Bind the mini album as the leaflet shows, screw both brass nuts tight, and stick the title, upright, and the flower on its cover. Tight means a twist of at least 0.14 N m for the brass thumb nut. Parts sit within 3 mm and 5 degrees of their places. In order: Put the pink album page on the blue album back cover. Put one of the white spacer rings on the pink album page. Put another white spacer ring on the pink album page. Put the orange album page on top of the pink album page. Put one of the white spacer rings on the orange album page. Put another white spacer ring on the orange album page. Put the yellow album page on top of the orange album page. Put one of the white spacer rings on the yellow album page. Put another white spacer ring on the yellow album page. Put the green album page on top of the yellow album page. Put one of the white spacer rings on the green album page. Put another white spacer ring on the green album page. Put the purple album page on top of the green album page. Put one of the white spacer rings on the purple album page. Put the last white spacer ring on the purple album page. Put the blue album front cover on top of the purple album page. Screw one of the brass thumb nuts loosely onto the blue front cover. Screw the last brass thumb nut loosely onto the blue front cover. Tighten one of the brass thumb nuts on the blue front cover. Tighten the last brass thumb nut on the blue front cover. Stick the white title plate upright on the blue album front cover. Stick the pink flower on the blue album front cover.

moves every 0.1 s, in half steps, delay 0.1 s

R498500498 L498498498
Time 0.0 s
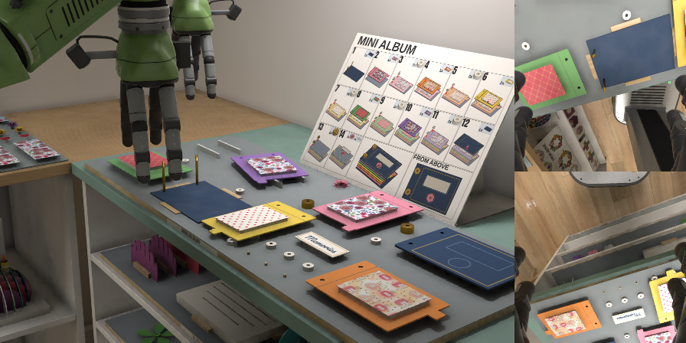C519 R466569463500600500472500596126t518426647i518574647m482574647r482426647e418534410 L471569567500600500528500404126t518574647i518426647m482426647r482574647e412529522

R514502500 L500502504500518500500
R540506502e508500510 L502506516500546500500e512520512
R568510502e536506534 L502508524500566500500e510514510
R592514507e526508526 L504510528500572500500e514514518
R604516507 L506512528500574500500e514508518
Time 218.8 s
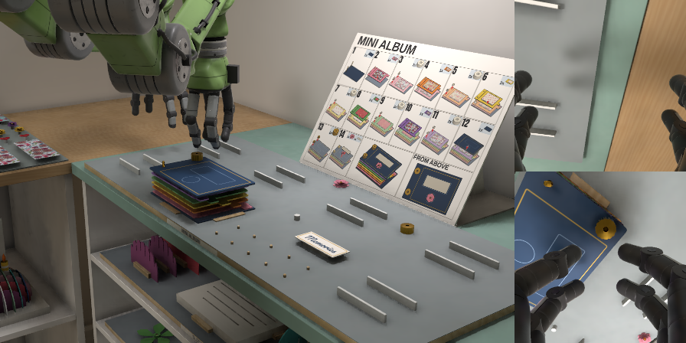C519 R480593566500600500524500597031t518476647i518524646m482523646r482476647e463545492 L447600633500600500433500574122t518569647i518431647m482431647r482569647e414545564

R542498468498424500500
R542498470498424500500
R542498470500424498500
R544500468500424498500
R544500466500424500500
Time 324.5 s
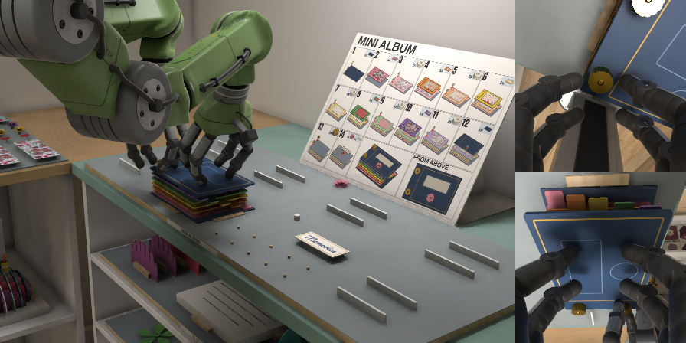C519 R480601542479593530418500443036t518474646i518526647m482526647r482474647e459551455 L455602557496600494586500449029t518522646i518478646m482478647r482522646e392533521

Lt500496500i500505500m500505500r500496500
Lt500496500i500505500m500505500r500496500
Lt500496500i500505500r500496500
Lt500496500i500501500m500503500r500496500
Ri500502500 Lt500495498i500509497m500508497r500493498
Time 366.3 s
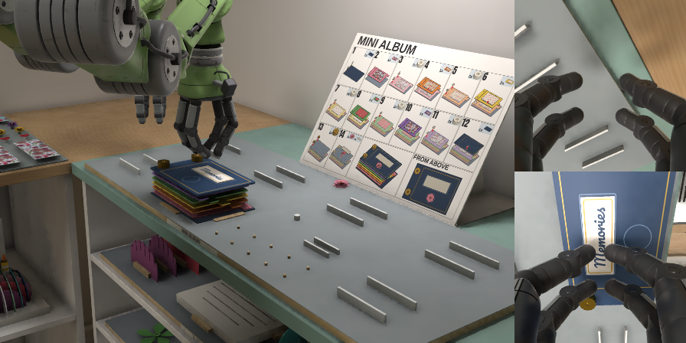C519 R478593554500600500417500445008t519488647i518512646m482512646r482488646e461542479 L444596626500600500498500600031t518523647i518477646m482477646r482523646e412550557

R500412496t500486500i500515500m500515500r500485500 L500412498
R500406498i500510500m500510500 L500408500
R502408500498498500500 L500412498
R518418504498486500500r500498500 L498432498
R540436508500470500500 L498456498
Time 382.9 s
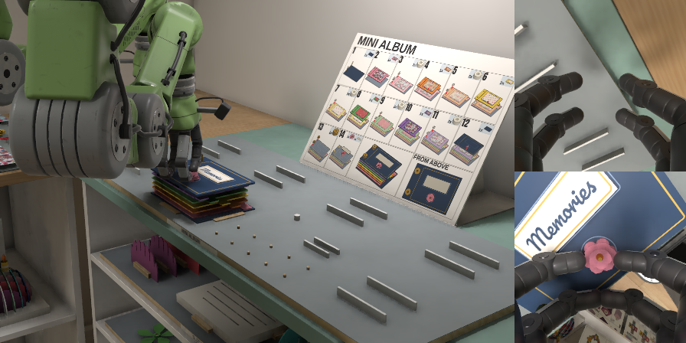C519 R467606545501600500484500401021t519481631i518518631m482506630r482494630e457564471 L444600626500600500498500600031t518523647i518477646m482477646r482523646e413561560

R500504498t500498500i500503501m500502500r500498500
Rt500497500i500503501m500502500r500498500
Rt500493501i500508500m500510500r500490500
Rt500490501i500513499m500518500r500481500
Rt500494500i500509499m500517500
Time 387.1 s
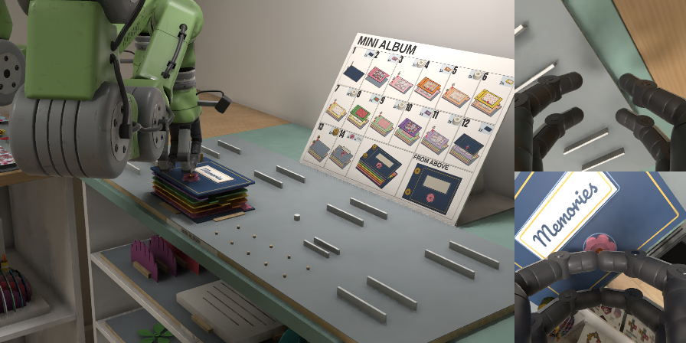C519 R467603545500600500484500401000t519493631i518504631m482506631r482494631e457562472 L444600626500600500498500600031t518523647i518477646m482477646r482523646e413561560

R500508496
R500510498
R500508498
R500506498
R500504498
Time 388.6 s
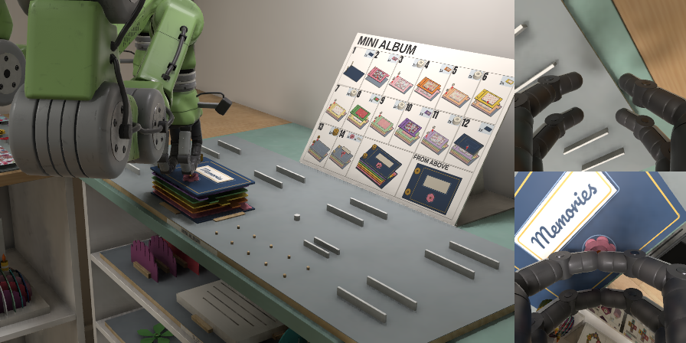C519 R467603545500600500484500401000t519493630i518504630m482506631r482494631e457563471 L444600626500600500498500600031t518523647i518477646m482477646r482523646e413561560

R500496498
hold
hold
R502474496t500504497i500493495m500491494r500509494
R508450492t500494501i500505499m500503498r500497498
R534448476t500483500i500519500m500517499r500483499e510472494
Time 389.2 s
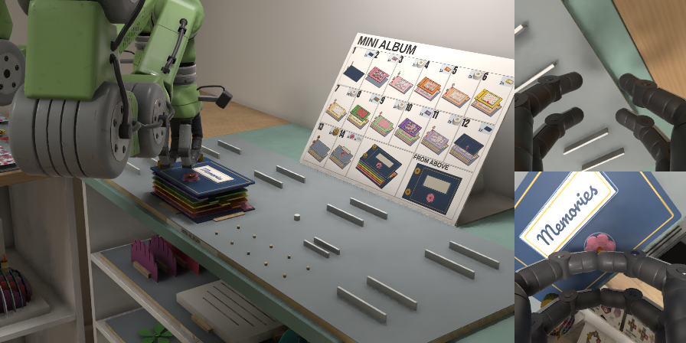C519 R467599545500600500484500401000t519493630i518504630m482506631r482494631e457561472 L444600626500600500498500600031t518523647i518477646m482477646r482523646e413561560

R564462456t500480501i500524501m500522500r500478500e516486482
R586478445t500485500i500520501e520496474
R596492441e520502474
R600502439e520506474
R594504443
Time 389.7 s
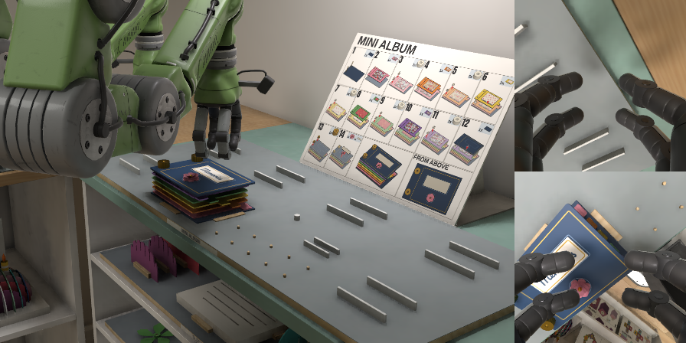C519 R487592533500600501484501401039t519472631i518527631m482527631r482473631e461558466 L444600626500600500498500600031t518523647i518477646m482477646r482523646e413561560

R558502462
R522502484
hold
hold
hold
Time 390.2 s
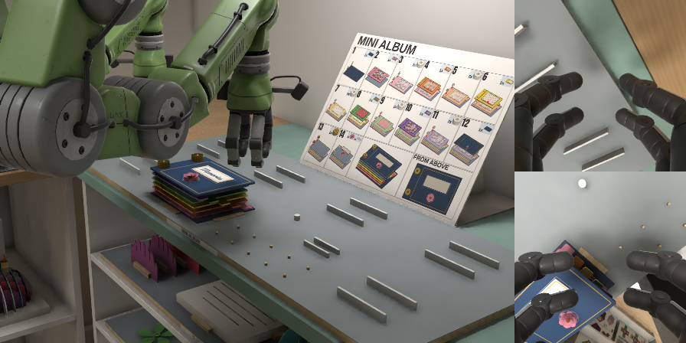C519 R497593527500600500484500401040t519472631i518528631m482528631r482472631e464558463 L444600626500600500498500600031t518523647i518477646m482477646r482523646e413561560

hold
R498498498
R498490498e500494500 L500490498e500488500
R500476496e500480500 L498474498e500474500
R500460496e500464500 L498458496e500460500
R500450496e500452502 L498448496e500452502
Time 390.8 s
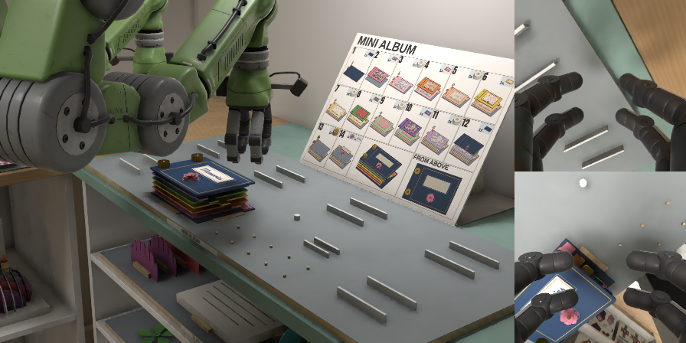C519 R497591527500600500484500401040t519472631i518528631m482528631r482472631e463556463 L444598626500600500499500600031t518523647i518477646m482477646r482523646e413558560

R500440498e500448502 L500440498e502444502
R500444498e500452502 L500444498e502446502
R498448498e500454500 L500448498e502450502
R498452498e500458500 L500452496e502454502
R500454496e500456500 L500452498e500454502
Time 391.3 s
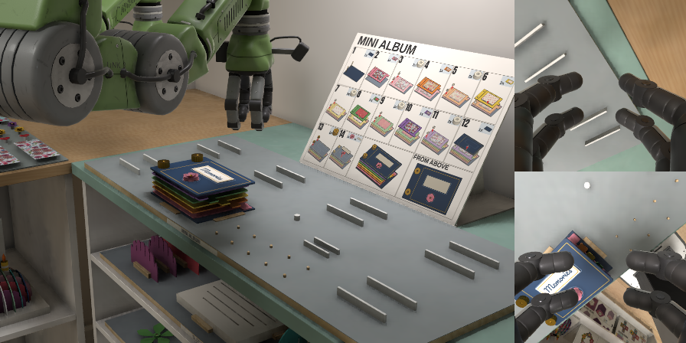C519 R497577527500600500484500401040t519472631i518528631m482528631r482472631e463543463 L444584626500600500498500600031t518523647i518477646m482477646r482523646e413545560

R500458496e500456500 L500458498e500458502
R498468496e500466500 L498468496e500466500
R498484498e500482498 L498484496
Re500494498
L500498498
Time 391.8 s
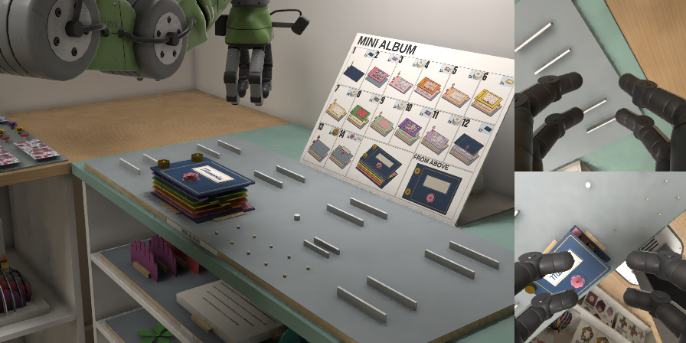C519 R497568527500600500484500401040t519472631i518528631m482528631r482472631e463533463 L444575626500600500499500600031t518523647i518477646m482477646r482523646e412535559

hold
hold
hold
hold
hold
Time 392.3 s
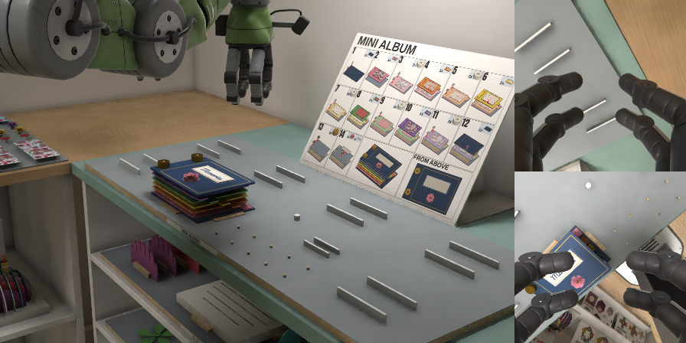C519 R497568527500600500484500401040t519472631i518528631m482528631r482472631e463533463 L444575626500600500498500600031t518523647i518477646m482477646r482523646e413535559

hold
hold
hold
hold
hold
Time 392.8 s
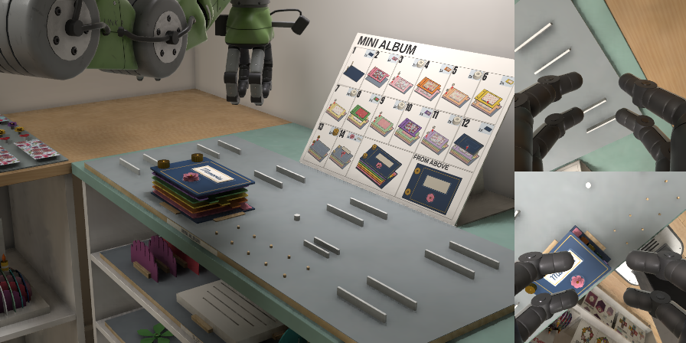C519 R497568527500600500484500401040t519472631i518528631m482528631r482472631e463533463 L444575626500600500498500600031t518523647i518477646m482477646r482523646e413535559

done
